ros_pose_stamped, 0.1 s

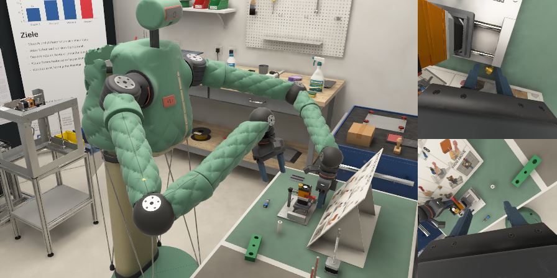R 649 -85 234, 28 5 -96, -46 -87 -18, 71. L 785 146 21, -3 -12 -99, 1 99 -12, 35. Base. Camera 1040 -1224 900, -46 79 -41, 86 51 1
right_pose: {position: {x: 0.6495, y: -0.0851, z: 0.2335}, orientation: {x: -0.958, y: 0.249, z: -0.130, w: 0.058}}
right_gripper: {position: 0.0710}
left_pose: {position: {x: 0.7854, y: 0.1459, z: 0.0213}, orientation: {x: -0.005, y: -0.998, z: 0.062, w: 0.017}}
left_gripper: {position: 0.0350}
base: {forward: 0.0000, left: 0.0000, turn_left: 0.000}

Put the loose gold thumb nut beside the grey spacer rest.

right_pose: {position: {x: 0.6497, y: -0.0852, z: 0.2334}, orientation: {x: -0.958, y: 0.249, z: -0.130, w: 0.058}}
left_pose: {position: {x: 0.7858, y: 0.1453, z: 0.0186}, orientation: {x: -0.005, y: -0.998, z: 0.062, w: 0.016}}
base: {forward: -0.0001, left: 0.0000, turn_left: 0.000}
